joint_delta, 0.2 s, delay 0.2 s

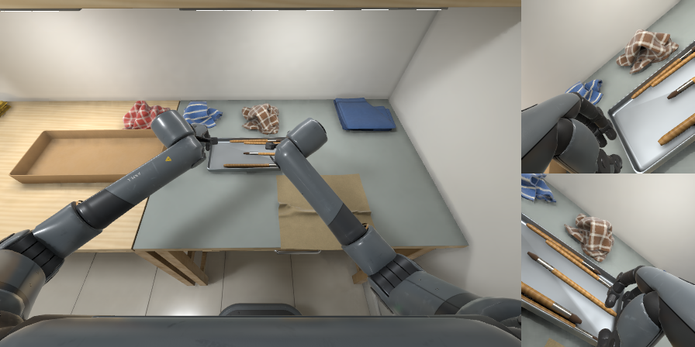R joints 19 13 -31 98 -3 -79 42, 595 -102 67, 0 -1 -100, 100 -7 0, 16, tips 18 23 108, 26 67 109, 6 44 75, -13 40 66. L joints 25 44 -41 106 22 -69 52, 604 185 82, 0 0 -100, -100 0 0, 19, tips 17 -29 123, 25 -65 124, 6 -65 124, -13 -40 67. Torso joints 665. Base. Head 0 54. Camera 123 0 630, 58 0 -81, 0 -100 0

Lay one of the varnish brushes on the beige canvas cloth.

R611492437354530545590494t500505500i500496500m500500500r500500500 L500500500500500500500501t500500500i500500500m500500500r500500500 B500500500
